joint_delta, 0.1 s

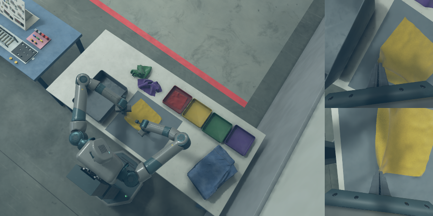R joints 101 23 -117 125 85 -66 19, 448 -72 872, 0 0 -100, 99 -13 0, 2. L joints 101 39 -116 125 85 -69 122, 481 178 878, 0 0 -100, 61 -79 0, 2. Torso joints 694. Base. Camera 41 -405 2976, 31 16 -94, 57 -82 5

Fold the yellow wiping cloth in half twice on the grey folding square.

R502503501492506499488498 L502498503490508499491498 B500500500
